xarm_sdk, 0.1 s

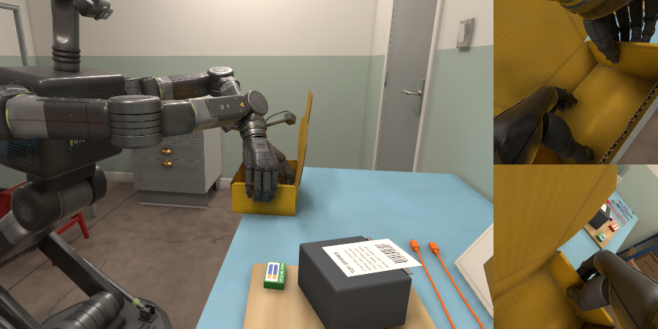R 585 26 48, 0 0 -100, 55 -83 0, 3, tips 18 38 123, 19 58 125, 4 54 123, -13 53 122, -28 56 109. L 548 171 17, 0 -10 -99, -98 19 -2, 85, tips 15 5 124, 21 -96 126, 4 -94 124, -13 -97 121, -27 -96 107. Base. Camera 797 -708 356, -32 90 -29, 94 34 0
right.set_servo_cartesian([585.4, 26.3, 48.3, -179.8, 0.1, 33.4])
right.set_gripper_position(26)
right.move_thumb(17.6, 37.7, 123.2)
right.move_index(18.7, 57.7, 124.8)
right.move_middle(4.3, 53.6, 122.8)
right.move_ring(-12.6, 53.4, 122.1)
right.move_little(-28.0, 55.7, 109.4)
left.set_servo_cartesian([548.5, 170.6, 16.6, -178.8, -5.8, -101.0])
left.set_gripper_position(751)
left.move_thumb(14.9, 4.5, 124.2)
left.move_index(21.4, -96.0, 125.7)
left.move_middle(4.1, -94.5, 124.1)
left.move_ring(-12.9, -96.6, 121.5)
left.move_little(-27.3, -96.1, 106.5)
base.move(0.0, 0.0, 0.0)

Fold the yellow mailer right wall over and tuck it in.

right.set_servo_cartesian([586.9, 25.1, 44.1, -179.9, 0.0, 33.3])
right.set_gripper_position(5)
right.move_thumb(15.7, 59.2, 114.7)
right.move_index(20.0, 42.0, 118.7)
right.move_middle(4.7, 51.5, 121.6)
right.move_ring(-12.6, 53.3, 122.1)
right.move_little(-27.9, 55.7, 109.4)
left.set_servo_cartesian([543.9, 171.3, 0.9, -180.1, -6.2, -101.0])
left.set_gripper_position(729)
left.move_thumb(15.1, 1.1, 124.2)
left.move_index(21.4, -95.1, 125.7)
left.move_middle(4.4, -96.0, 125.8)
left.move_ring(-12.9, -96.8, 121.4)
left.move_little(-27.4, -97.2, 106.4)
